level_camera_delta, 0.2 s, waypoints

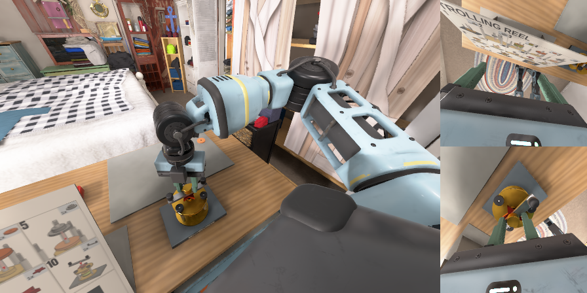R -94 355 252, -1 100 0, 100 1 -2, 34. L -420 160 -7, 0 100 0, 79 0 62, 110. Base. Head -38 39. Camera 497, 0 63 78, 100 0 0

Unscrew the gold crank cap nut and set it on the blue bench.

R500499500500527500500 L500500500 B500500500
